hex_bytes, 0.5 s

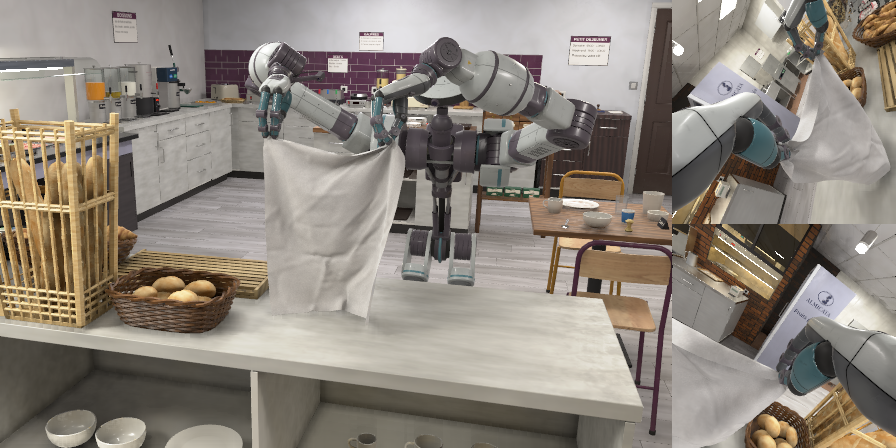R -154 217 1639, -8 93 -36, -22 -36 -90, 0, tips 21 55 150, 30 67 153, 6 68 152. L 127 218 1567, -8 93 -36, 89 23 39, 0, tips 21 -52 152, 31 -68 155, 6 -65 154. Camera 1599, 0 27 96, 100 -1 0

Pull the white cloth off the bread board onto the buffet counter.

8738A773C84380C80CFFF80080080080080080080080080072C7F07377E283A7DCFF17EF8708337FC7BA8248047DF81A
